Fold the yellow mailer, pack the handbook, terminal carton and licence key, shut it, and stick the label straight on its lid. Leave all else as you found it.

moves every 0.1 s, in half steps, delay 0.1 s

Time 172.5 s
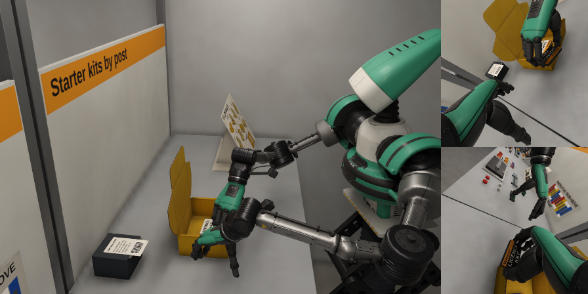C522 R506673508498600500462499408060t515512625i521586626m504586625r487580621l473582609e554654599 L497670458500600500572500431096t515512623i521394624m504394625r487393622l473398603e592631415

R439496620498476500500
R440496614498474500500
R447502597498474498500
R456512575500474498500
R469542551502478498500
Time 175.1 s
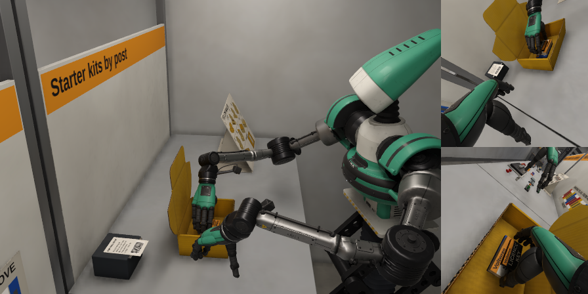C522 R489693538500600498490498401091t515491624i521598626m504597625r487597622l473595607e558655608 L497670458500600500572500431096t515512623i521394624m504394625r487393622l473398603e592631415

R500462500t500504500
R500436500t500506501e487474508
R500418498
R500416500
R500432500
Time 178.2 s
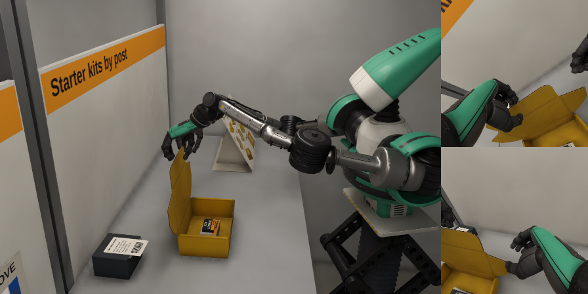C522 R469644585488581443402499519029t515525625i521569626m504570625r487570622l472572609e571643638 L465633543491600500599509490029t515475624i521431625m504431625r487430622l473428609e556604485

L500500502t500501500
hold
L500500500
Lt500499500i500501500m500501500r500502500l500501500
Lt500496500i500504500m500505500r500505500l500505500
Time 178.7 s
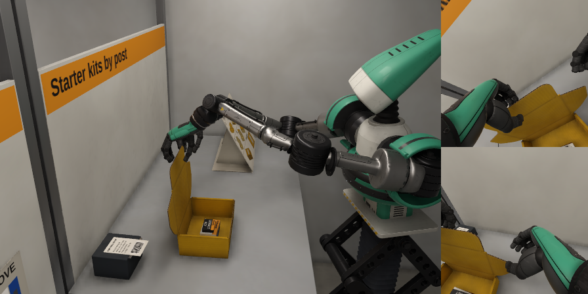C522 R469643585488581442402499519029t515525625i521569626m504570625r487570622l472572609e571643638 L464633543491600501599509490030t515476624i521431625m504430625r487430622l473428609e556604485

L500498500r500505500
Lt500496500i500505500m500505500r500505500l500505500e502490500
R500500500 Lt500496500i500505500m500505500r500505500l500505500
Lt500496500i500505500m500505500r500505500l500505500
L502502500t500496500i500505500m500505500r500506500l500505500
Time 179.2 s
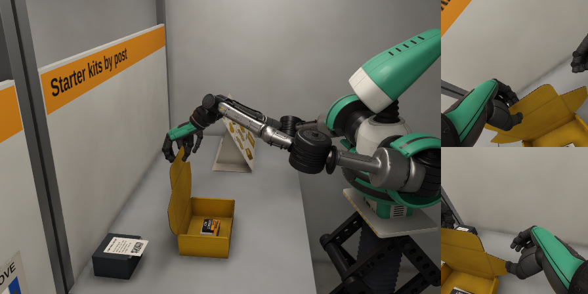C522 R469643585488581442402499519029t515525625i521569626m504570625r487570622l472572609e571643638 L464632543491600501599509490018t515470624i521437625m504438625r487438622l472436609e557603485

Lt500496500i500505500m500505500r500506500l500505500
Lt500496500i500505500m500505500r500506500l500505500
Lt500496500i500505500m500505500r500506500l500505500
Lt500496500i500505500m500505500r500505500l500505500
Lt500496500i500505500m500505500l500504500
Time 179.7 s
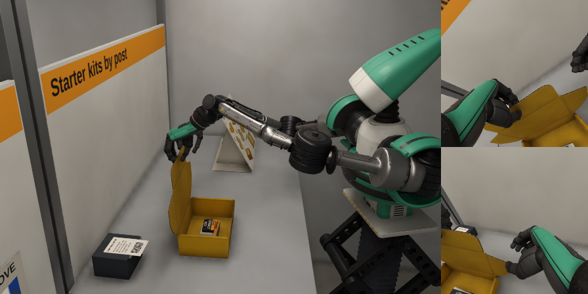C522 R469644585488581442402499519029t515525625i521569626m504570625r487570622l472572609e571643638 L464633543491600501599509490004t515464624i521445626m504445626r487446622l472444609e556603485

Li500504500r500501499
Lt500494498i500503499m500501499r501503499l500504500
L502498500501498504500t501487495i500506497m500502498
L512500498503498520500t502480492i499509496m500504497r501503499l501502499e498494444
L522502497503500536500i499508496r500503499l502503499e499496411
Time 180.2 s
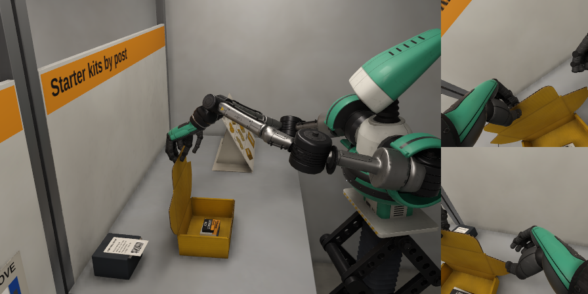C522 R469644585488581442402499519029t515525625i521569626m504570625r487570622l472572609e571643638 L465633543489599501599511491000t515463624i521449625m504448625r488448622l472448610e556603481

L536508495505500550500t502480493i499510496m501505498e503502398
L542516494506500558500l501502499e507518408
L546528495505500564500r500503499
L544542498505500564500i499511495
L534550499506500556500
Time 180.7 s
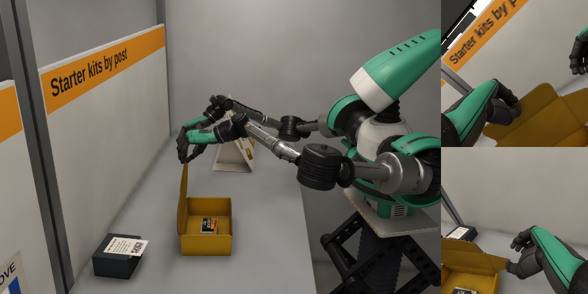C522 R470643585488581442402499519029t515525625i521569626m504570625r487570622l472572609e571643638 L473633542443582505582557491000t516460624i521447626m505448625r487449622l472447609e558607459

L522554497506500544500
L510554499505500536500e498546498
L508550497503498536500r501504498l500501500e498542502
L506548497504498542500e498550512
L504550497505498548500e497560523
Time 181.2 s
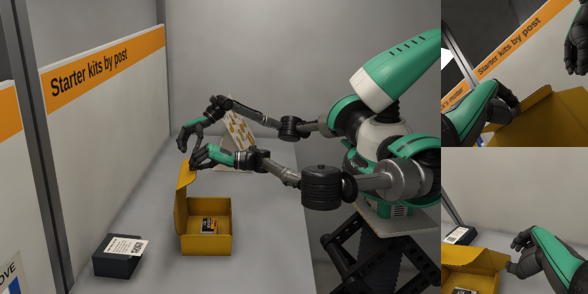C522 R469644585488581442402499519029t515525625i521569626m504570625r487570622l472572609e571643638 L478641542416554508554584494000t516460624i520447625m505447626r487449622l473449609e558618457

L500548498504500544500t502481492i500511496r501503499e498556529
L498544498503500534500e498548529
L496528499503500520500
hold
hold
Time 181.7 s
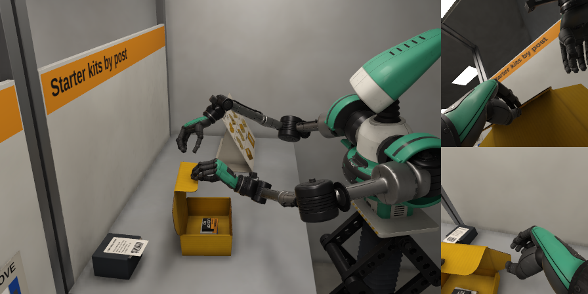C522 R469644585488581443402499519029t515525625i521569626m504570625r487570622l472572609e571643638 L478648542404527510526596497000t516461624i522447626m505447626r487448622l473449609e557627462

hold
hold
Lt501489496i499506498m500504499r500502499
Lt500499500i500501500m500501500r500501500
Lt500501500i500499500m500499500r500499500l500499500
Lt500501500i500498500m500498500r500498500l500498500
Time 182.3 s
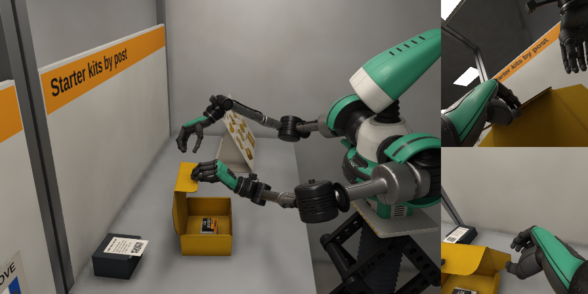C522 R469643585488581443402499519029t515525625i521569626m504570625r487570622l472572609e571643638 L478649542404527510526596497002t516463625i522447626m505446626r487448622l473449609e557627462

Lt500501499i500498499m500498499r500498500l500497500
Lt500502500i500498500m500498500r500498500l500497500
Lt500507500i500491500m500492500r500493499l500488500
Lt500512500i500484499m500485500r500481500l499485500
Li500483498m500484499r500484498l500489500
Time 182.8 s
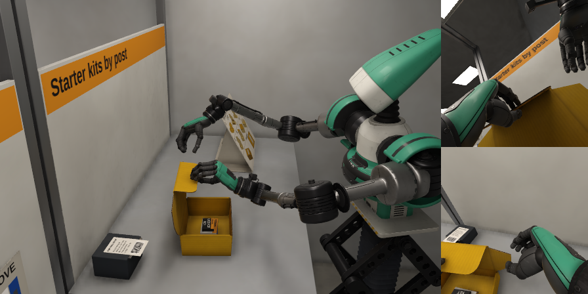C522 R469643585488581443402499519029t515525625i521569626m504570625r487570622l472572609e571643638 L478649542404527510527596497014t516468625i522439626m505439626r487440622l473440609e558628462

Li499488498m500488498r501487498l500491500
L496502501r501498499l500495500
Li499503501m499502500r500502501l500497500
Lt499500500i500506501m500505501r500504501l500499500e504514497
L500500502i500506501m500506501r500505500e512544488
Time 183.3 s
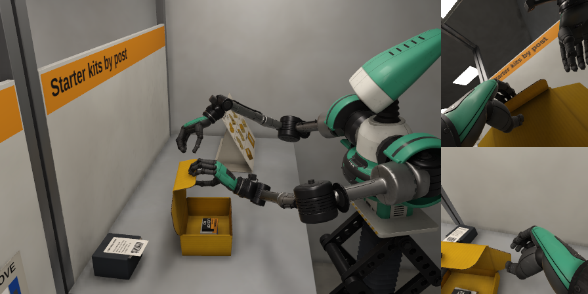C522 R469643585488581443402499519029t515525625i521569626m504570625r487570622l472572609e571643638 L477649542404527510527596497036t516476624i521425625m504425625r487427622l473427609e558628462

Li500506500m500505500r500504500e522570483
Lm500504500r500503500l500501500e528582484
Li500504500m500504500e531582489
Lr500502500e536582497
L500504500i500503500e539580504
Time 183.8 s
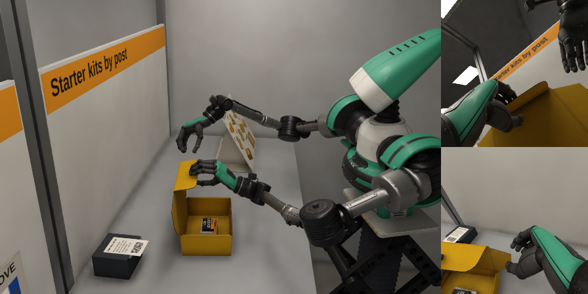C522 R469644585488581443402499519029t515525625i521569626m504570625r487570622l472572609e571643638 L478649542404528510528596497031t515476624i521431626m504431626r487431622l473428609e564647459

Lr500501500e542578512
Lr501500500e545576520
L498502500r500499500e548572525
L498502502e549568533
L510500501r500499500e546558528
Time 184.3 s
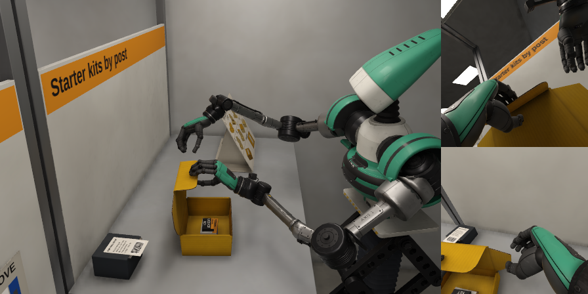C522 R469643585488581443402499519029t515525625i521569626m504570625r487570622l472572609e571643638 L478649542404528510528596497030t515476624i521432626m504432626r488431622l473428609e576665464

L532494495m500501499r500499500e539540504
L548486481501502496500i501501499
L552482456506504485500m500500499
L544484427512506472500
L526486401516510459500e531484407
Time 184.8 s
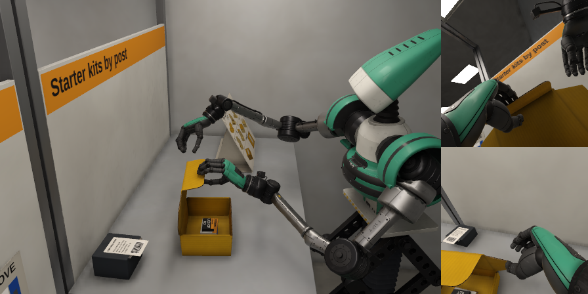C522 R469644585488581442402499519029t515525625i521569626m504570625r487570622l472572609e571643638 L487646536407534512534594499030t515476624i522432625m504431625r488430622l473428609e585671456

L512490385517512451500i499500500e524460389
L505492380517514449500e521438382
L497494385519514447500m500501500e518424390
L481494396522516442500i500499500
L459492411523516438500
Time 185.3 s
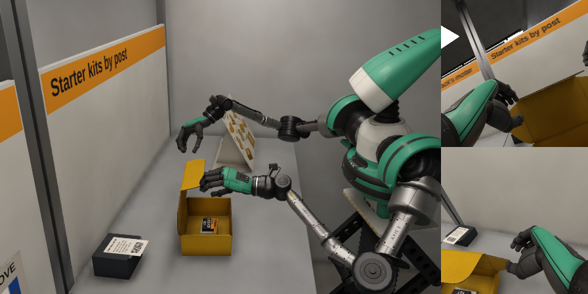C522 R469643585488581442402499519029t515525625i521569626m504570625r487570622l472572609e571643638 L490646509431566529570571506030t515476624i521431625m504431625r488430622l473428609e590656429

L428490434523516436500m500499500
L407490457523516436500
L400490476522516440500
L403492484521514446500
L415494488518512455500
